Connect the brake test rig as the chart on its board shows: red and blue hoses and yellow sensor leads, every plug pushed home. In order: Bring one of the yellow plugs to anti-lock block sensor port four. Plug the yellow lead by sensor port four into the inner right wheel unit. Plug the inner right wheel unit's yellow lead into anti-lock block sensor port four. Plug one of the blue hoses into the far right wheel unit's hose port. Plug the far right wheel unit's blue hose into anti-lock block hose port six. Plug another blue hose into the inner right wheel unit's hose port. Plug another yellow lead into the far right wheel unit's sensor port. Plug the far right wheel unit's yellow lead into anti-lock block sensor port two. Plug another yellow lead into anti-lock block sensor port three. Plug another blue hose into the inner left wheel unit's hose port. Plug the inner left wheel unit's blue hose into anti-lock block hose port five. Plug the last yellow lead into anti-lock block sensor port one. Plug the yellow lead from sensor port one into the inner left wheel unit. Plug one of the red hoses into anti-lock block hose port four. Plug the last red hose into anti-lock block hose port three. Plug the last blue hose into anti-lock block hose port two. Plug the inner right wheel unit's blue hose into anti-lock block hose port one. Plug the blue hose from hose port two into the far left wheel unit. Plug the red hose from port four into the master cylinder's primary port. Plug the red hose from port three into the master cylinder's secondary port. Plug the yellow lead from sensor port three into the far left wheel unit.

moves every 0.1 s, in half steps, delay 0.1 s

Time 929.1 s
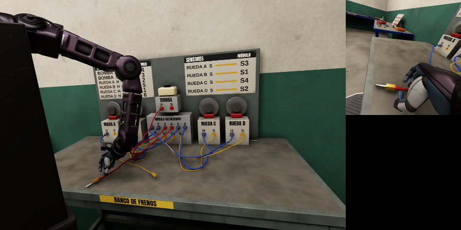C513 R422597431463589472440500580014t514521591i514558592m505536562r492534555l483533550e459495437

R488508499500480500500
R488508501500482500500
R488508501500482500500
R488508501500482498500
R490508499500482498500
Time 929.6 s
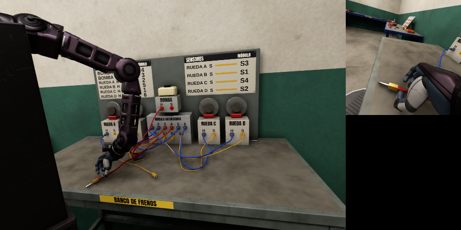C513 R420599431469589467428500569014t514521591i514558592m505536562r492534555l483533550e457497440

R490508499500482500500
R492510501500486500500
R494510501
R496510500
R496510500
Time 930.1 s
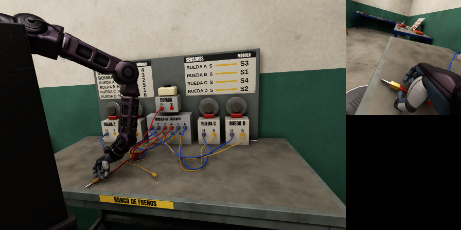C513 R419602431474589463420501560014t514521591i514558592m505536562r492534555l483533550e455499442

R496512500
R498510498
R498508498
hold
R496504500
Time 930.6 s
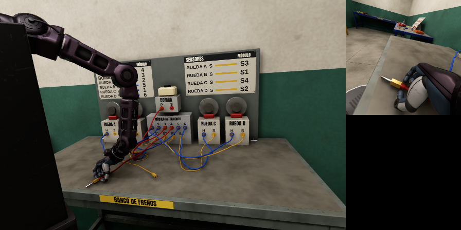C513 R419604430473589463420500560014t514521591i514558592m505536562r492534555l483533550e454501441

hold
R498500500
hold
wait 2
Rt500505500i500495500
hold
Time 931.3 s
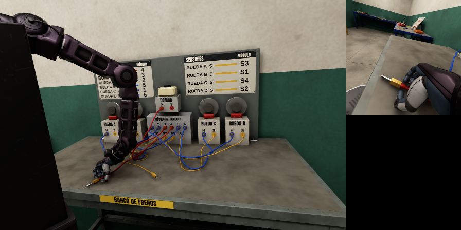C513 R419605430473589464420500560014t514521591i514558592m505536562r492534555l483533550e454502440

Ri500495500
Ri501495500
Rt500501500i501494500
Rt500498500
Rt500496500i500494500
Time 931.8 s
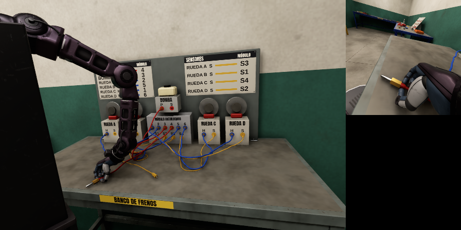C513 R419605430474589464420501560004t514526591i515550592m505536562r492534555l483533550e454502440

Ri500494500
Ri501494499
Ri501494498
Ri501495498
Rt500503499i500498498
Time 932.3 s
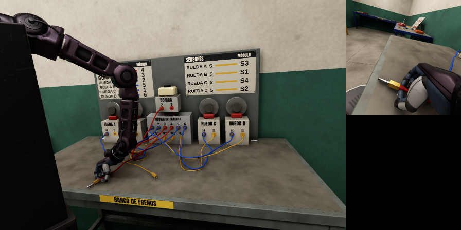C513 R419605430474589464420500560005t514522591i516542592m505536562r492534555l483533550e454502440

Rt501509497i501494496m500500499r500500499l500500499
Rt501514494i502489492m500500497r500500497l500500498
Rt501511495i502490493
Rt500506498i500493496m500500497l500500498
Rt501506498m501500497r500500498l501500498
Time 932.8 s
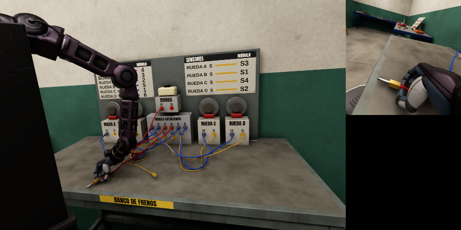C513 R419605430474589464420500560000t514526590i517542591m505536559r492534553l482533548e454502440

Ri501492496r500500498
Ri501491495m500500497r500500498l500500498
hold
Rt501507497m500500497r500500498l500500498
hold
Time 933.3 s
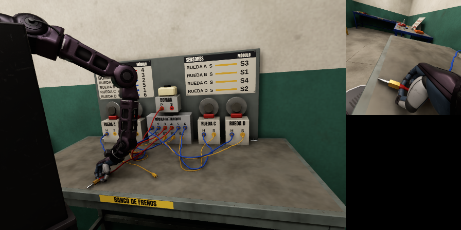C513 R419605430473589464420500560001t514526591i516543592m505536554r492534550l482533545e454502440

hold
Ri502491494m500501499r500501498l500501499
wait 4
Ri502492495r499501500l500501500
Rt500504498i500499497m500500503r500500501l500500501
Rt500500499i499508499m500499508r500499505l500499503
Rt500498500i499511499m500499506r500499504l500498505
Ri499511500r500499506
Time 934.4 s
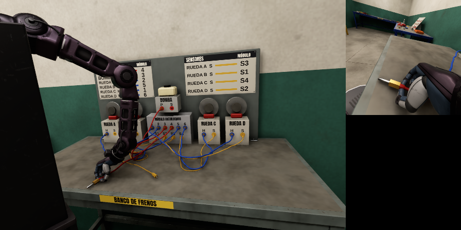C513 R419605430474589464420500560002t514526590i516545592m506537556r492535549l482534545e454502440

Ri499507500m500500502l500500503
Ri499502500m500500503
Rl500500501
Ri500499500
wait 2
R498498498
R496496498
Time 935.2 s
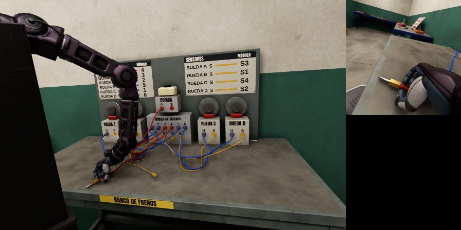C513 R419605430473589464420500560009t514524590i515555591m506536562r492534555l482533550e454502440

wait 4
R498498500
hold
hold
hold
Rt500504500i500495500
hold
Rt500504500
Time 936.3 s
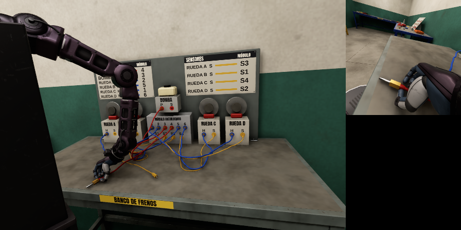C513 R419605430473589464420500560008t514525591i515554591m506536562r492534555l482533550e454501441

Ri500495500
Ri500495500
Rt500497500i501495500
Rt500501498i500498498
Rt501507495i501494495m500500498r500500498l501501499
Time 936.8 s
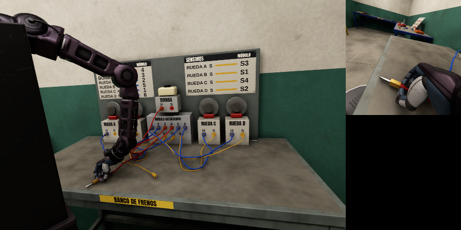C513 R419605430473589464420500560002t514527591i515547592m506536562r492534555l482533550e454501441

Rt502514493i502491493m500500497l501500498
Ri502490494r500500497
Rt502513494i503488493m500500497l500500498
Rm500500497r500500498l500500498
Rt501509496i502491495r500500498
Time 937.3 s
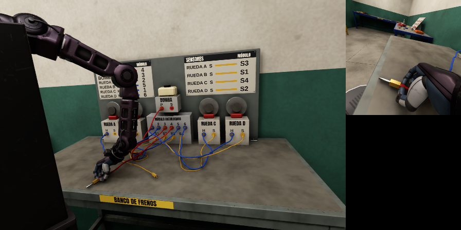C513 R419605430474589464420500560000t515529590i516546591m506536559r492534552l482533548e454501441

Rt500506498i501494498m500500497r500500498l501501498
Rr500500498
Ri501494497m500500497r500500498l500500498
Rt501507497r500500498l500500498
hold
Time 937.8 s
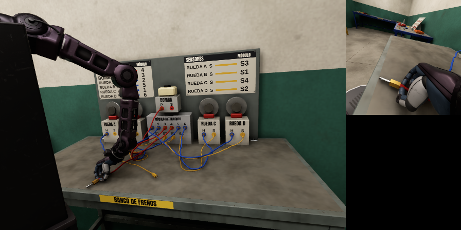C513 R418605430473589464420500560000t514529590i516546592m506536555r492534550l483534545e454501441

Ri501493496m500501499r500501499l500501499
Rt501508496
hold
Rt501509496i502492495m500501499r499501499l500501499
R498500500
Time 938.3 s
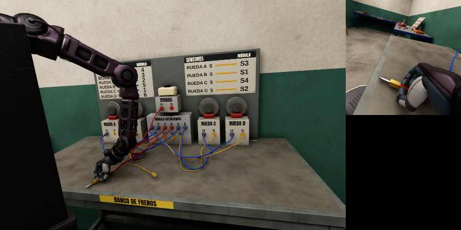C513 R419605430473589464420500560000t515529590i516546591m506537553r492534548l482534543e454501441

Rt501510496i502491495
R498500500t501510495r500501499
Rt502508496i499492496
Ri500493496
hold
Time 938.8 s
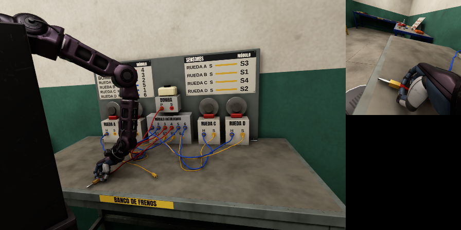C513 R419605430474589464420500560001t514529590i516546592m506538552r492536547l482535542e454501440

hold
hold
hold
Rt501509496i502492496
Ri502491495
hold
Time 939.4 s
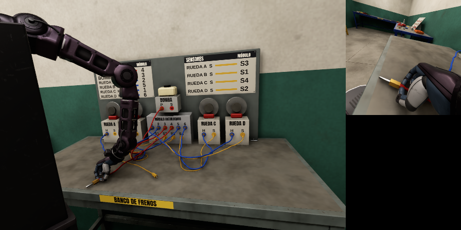C513 R419605430473589464420500560001t515529590i516546592m506538552r492536547l482535542e454501441

Rt501510495
hold
Rt501508496i500493496
Rt501504498i500496498
Rt501500500i500499500
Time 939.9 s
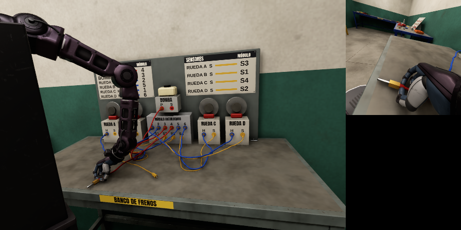C513 R419605430474589464420500560001t514529591i517546592m506538552r492536547l482535542e454501440

Rt500498500i500502500
Rt500496500i500504500
Rt499493499i499510499m500499502r500500501l500499501
Rm500499505r500499503l500498504
Rt500498500i498506500r500498506l500499503
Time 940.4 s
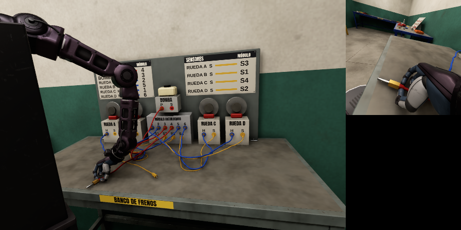C513 R419605430474589464420501560007t514525591i517550592m506538553r492536547l482535542e454501441

Rt500501500i498501500m500500505r500499504l501498503
Rm499500505l501499504
Rt500501500m499500505r500500502
hold
R496502498
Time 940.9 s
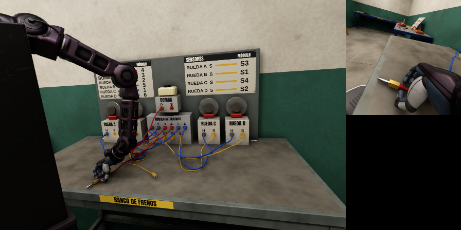C513 R419605430473589464420500560011t514523590i515555592m505537561r492534552l482532548e454501441

R496502496r500500502l500500501
hold
Rr500500502
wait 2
R496500498
R496498496
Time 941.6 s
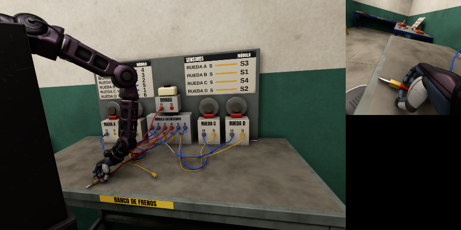C513 R418605430473589464420500560010t514523590i515555592m505537562r492534555l482532550e454502440

R496498496
R498498496
hold
hold
hold
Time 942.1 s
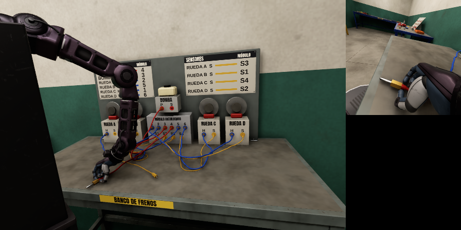C513 R418605429473589464420500560010t514523590i515555592m505537562r492534555l482532550e454502440

Rt500505500i500495500
hold
Ri501495500
Ri501495500
Ri501495500
Rt500496500i500494500
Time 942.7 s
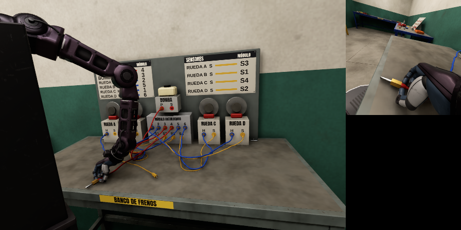C513 R418605429473589464420500560003t514528591i515550592m505537562r492534555l482532550e454502440

Rt501500499i500497498
Rt501504497i501495496m500500498r500500498l500501498
Rt501508496i501494495m500500497l501500498
Rt501509496i502493496r500500497
Rt501509497m500500497l501500498
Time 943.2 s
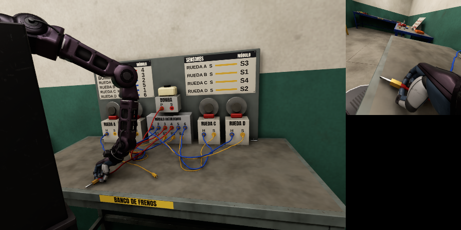C513 R418605429474589464420500560002t515527589i516546591m505537560r492534554l483533548e454502440

Ri501492496r500500498l500500498
Rm500500497r500500498l500500498
Rr500500498l500500498
hold
Rm500500498r500500498l500500498
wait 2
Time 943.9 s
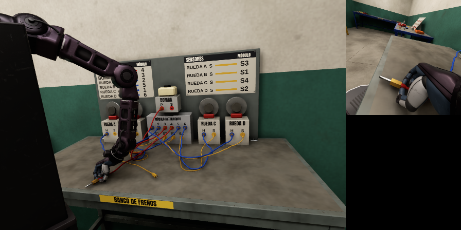C513 R418605429474589464420500560001t514528590i516546591m505537555r492534550l483533544e454502440

Rm500501498r500501498l500501499
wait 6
Rt502509496i502492496r499501499l500501500
hold
hold
Ri499491495r500501500
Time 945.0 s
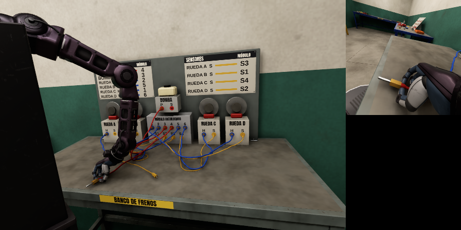C513 R418605429474589464420500560001t514528590i518546591m505538553r491535547l482535543e454502440

hold
hold
hold
hold
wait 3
Rt501508497
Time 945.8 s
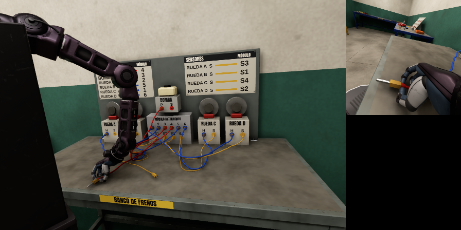C513 R418605429474589464420500560000t514529590i519545591m505538553r491536547l482535543e454502440

Rt501502499i497500498m500499504r500500501l500500502
Rt501496501i496508500m500499507r500498505l501498506
Rt501494501i496510500m500500507r500498507l500499504
Rt500493501i497509500m500500505
Rt499496500m500500503r500499504l500500501
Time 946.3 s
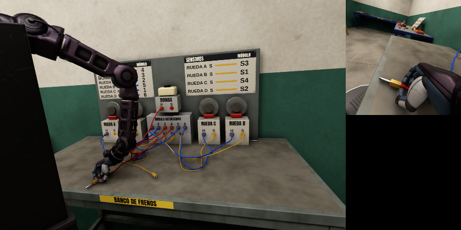C513 R418605429473589464420500560008t515525590i515553591m505537560r492534553l482533548e454502440

Rt500499500i500502500r500500502
Rl500500501
Ri500499500m500500501l500500501
Rl500500501
hold
R500498498l500500501
hold
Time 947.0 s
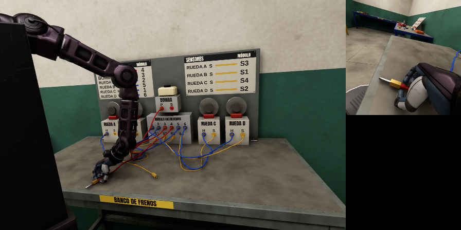C513 R418605429473589464420500560011t515523591i514556591m505537562r492534556l482533549e454502440

hold
hold
R500500498500494500500
R502500496500488500500
R500500498500490500500
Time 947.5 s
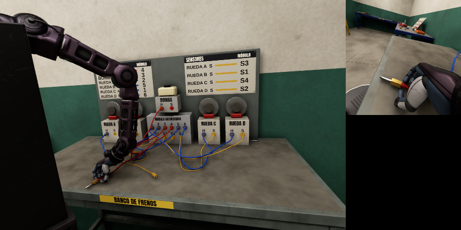C513 R419605429474589463418500557011t515523591i514556591m505537562r492534556l482533550e454502440

hold
R498500498500498498500
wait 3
R496498500
hold
hold
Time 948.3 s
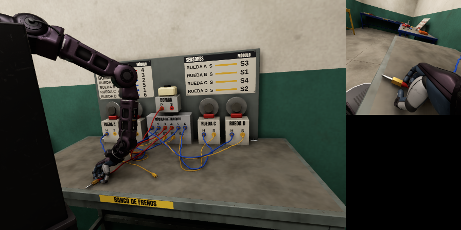C513 R419605428476589462416501554011t515523591i514556591m505537562r492534556l482533550e454502441

R498498500
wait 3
Rt500505500i501495500
hold
Rt500504500
Ri500495500
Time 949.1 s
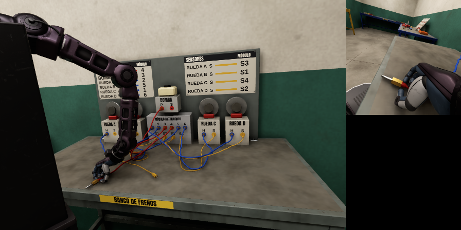C513 R419605428476589462416501554006t515526591i515553592m505537562r492534556l482533550e454501441

Rt500501500i500495500
Rt499496500i500495500
Rt500496500i501495500
Rt500503498i500498498
Rt501509496i501494496m500500498r500500498l501500498
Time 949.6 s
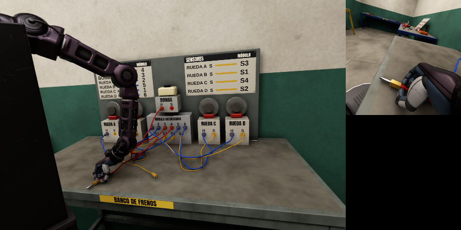C513 R419605428476589462416501554004t514525591i515547592m505537562r492534556l482533550e454501441

Rt501513495i501492494m500500497
Rt501511496i502491495r500500497
Rt501510496i502490495m500500497l500500498
Rt501510495i502490494m500500497r500500498
Rt501511495i501489494r500500498l500500498
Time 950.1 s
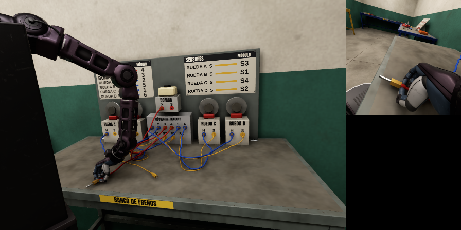C513 R419605428476589462416501554001t514528590i517547591m505537559r492534553l482533548e454501441

Rt502511494m500500497r500500498l500500498
Rt503512494r500500498
Ri501489493m500500498r500500498l500501498
Rm500500498r500500498
Rm500500498r500501498l500501498
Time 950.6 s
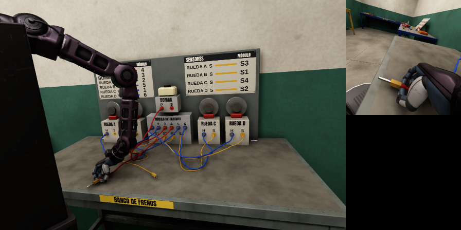C513 R419605428476589462416501554001t514528590i517546591m505537555r492534550l482534545e454501441

Rt503513493m500501498
Rt502513493r500501499l500501499
hold
Ri502489493r500501499
Rt502514493i502488493
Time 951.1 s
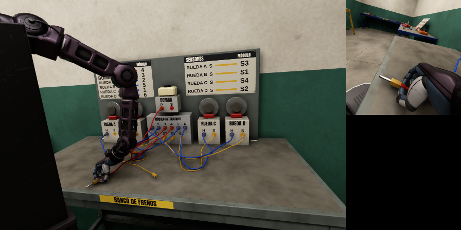C513 R419605428476589462416501554001t514528590i516545591m505538553r492535548l482535543e454501441

hold
R496498500t502514492r500501499
R496490498498504502500
R496478496494506504500
R495468492491510507500
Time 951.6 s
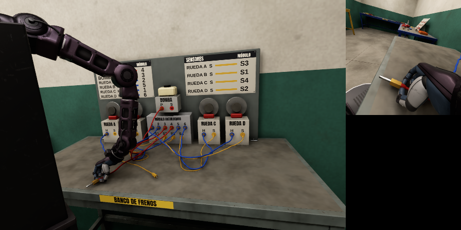C513 R419604428475589462417501555000t514529590i516545591m505538553r492536547l482535543e454501441

R493462493491514509500
R498462496493520509500
R504468498494526504500
R510472501496528502500
R512474503498528504500
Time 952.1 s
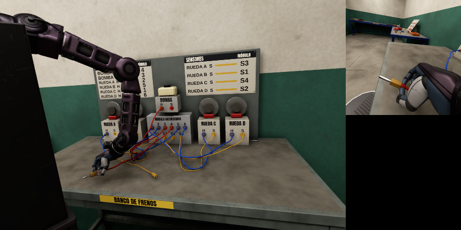C513 R419596427465585460426500567000t514529590i516545591m505538553r492536547l482535543e457495442

R516478505498528504500
R520480504498528504500
R525480506498528502500
R525480508498528502500
R525482510498528504500
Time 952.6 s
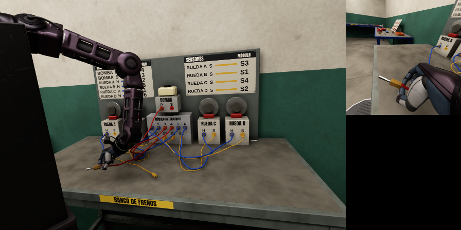C513 R424590428453583469444500583000t514529590i516545591m505538553r492536547l482535543e459492440

R527484510498528504500
R529486510498528502500
R527484508498528502500t503514493i503487492
R525484508498528502500
R525486508498528502500
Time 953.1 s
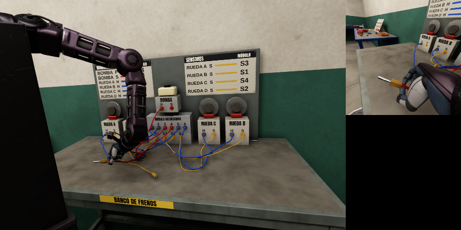C513 R431586431445581480466500594000t514529589i516546591m505538553r492536547l482535543e461489438

R523486510498528502500
R523486510500528500500
R523486510500528500500
R523486510498530500500
R523486510498530502500
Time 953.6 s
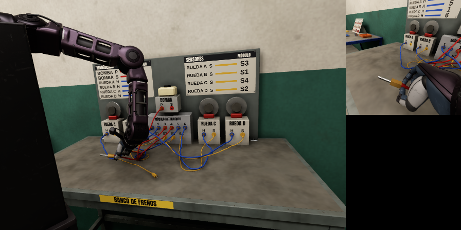C513 R437583433441580492487501599000t514529589i516546591m505538553r492536547l482535543e462487436

R523486510500528500500
R525488510500528500500
R525488512500528500500
R525490514498528500500
R525488516498528500500
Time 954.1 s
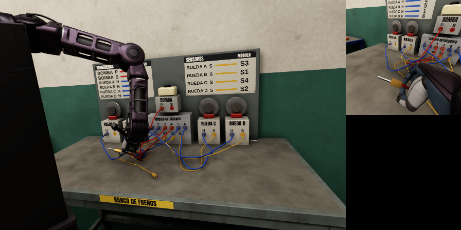C513 R445579436440579508515502599000t514530589i516545591m505538553r492536547l482535543e464485435

R525488516500528500500
R525490514500528500500
R525490514500528500500
R527490516498530500500
R527490516498528500500
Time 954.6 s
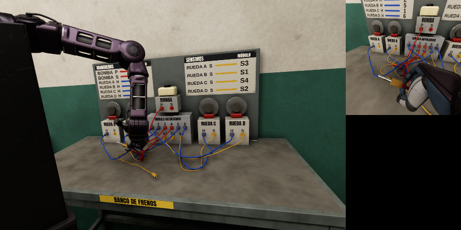C513 R452576440443579521538503592000t514530589i516545591m505538553r492536547l482535543e464483436

R526492518500528500500
R521494514500524500500
R515496509500518500500
R508498503
R500498502
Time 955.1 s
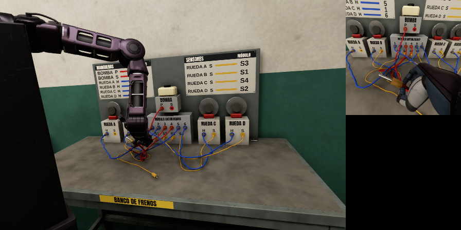C513 R459575444448579532557504582000t514530589i516545591m505538553r492536547l482535543e464481437

hold
hold
hold
R504496502500504500500
R510494503498510500500
R516492505498516500500
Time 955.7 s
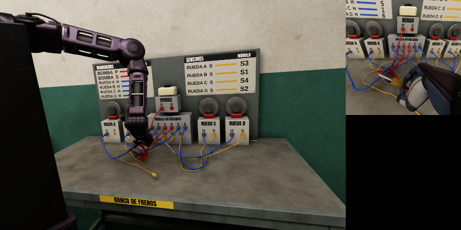C513 R460574445449579534559504580000t514530589i516545591m505538553r492536547l482535543e464481437

R519490506498522500500
R523488508500524500500
R523486508500524502500
R523486510498524502500
R523486512498524500500
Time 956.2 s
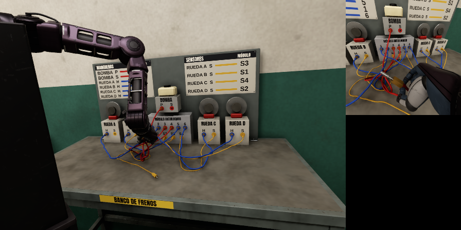C513 R466572446455579542573506568000t514530589i516545591m505538553r492536547l482535543e464479439

R521486516498524500500
R522486518500524502500
R520486518500524502500
R520486518498524500500e485492533
R518488521498524500500e481494538
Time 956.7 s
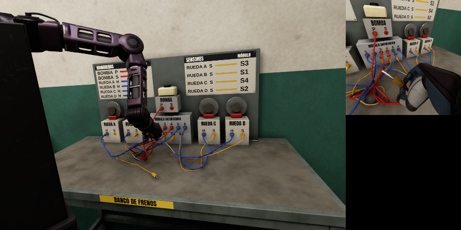C513 R473569451463579550586508551000t514530589i516545591m505538553r492536547l482535543e462476445

R518488521498522500500e479494538
R518488523500524500500e481492534
R518486523500524500500
R516486523498524502500
R516486523498522502500
